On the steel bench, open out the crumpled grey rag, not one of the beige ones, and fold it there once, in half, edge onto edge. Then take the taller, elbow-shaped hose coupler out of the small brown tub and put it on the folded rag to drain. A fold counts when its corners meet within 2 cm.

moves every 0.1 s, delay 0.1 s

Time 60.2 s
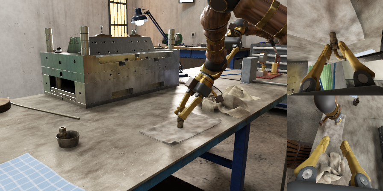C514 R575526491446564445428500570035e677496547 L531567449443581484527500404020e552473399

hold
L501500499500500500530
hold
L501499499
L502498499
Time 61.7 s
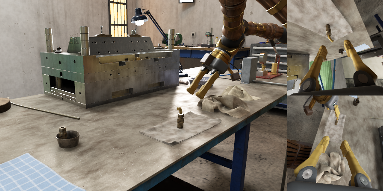C514 R575526491446564445428500570035e677496547 L543544445443581485527500404051e559462390

L509483491
L504492496
hold
hold
hold
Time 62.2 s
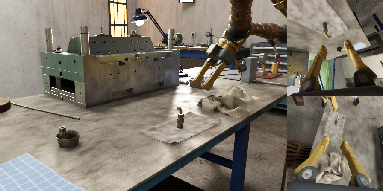C514 R575526491446564445428500570035e677496547 L546539443443581484527500404051e562459384

hold
hold
hold
L502500499
hold
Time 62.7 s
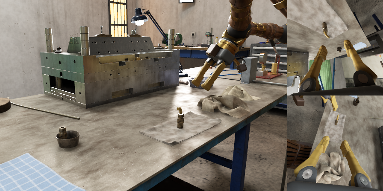C514 R575526491446564445428500570035e677496547 L546539443443581484527500404051e562459385

hold
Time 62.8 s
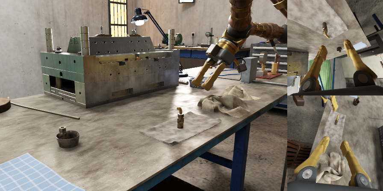C514 R575526491446564445428500570035e677496547 L546539443443581484527500404051e562459385

hold
L501499499
done
